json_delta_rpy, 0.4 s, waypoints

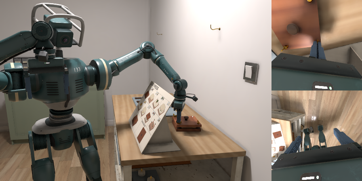R 397 -126 334, 0 0 -100, 0 -100 0, 110. L 321 574 65, 0 1 -100, 61 -79 0, 3. Base. Camera 1178 -251 516, -83 51 -23, 53 85 0

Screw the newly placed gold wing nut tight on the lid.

{"right": {"position": {"x": 0.8, "y": 0.7, "z": -0.5}, "rotation": {"roll": -0.1, "pitch": 0.1, "yaw": 0.0}}, "left": {"position": {"x": -1.0, "y": 0.2, "z": -7.0}, "rotation": {"roll": -0.5, "pitch": 0.1, "yaw": -37.6}, "grip": 0.05}}
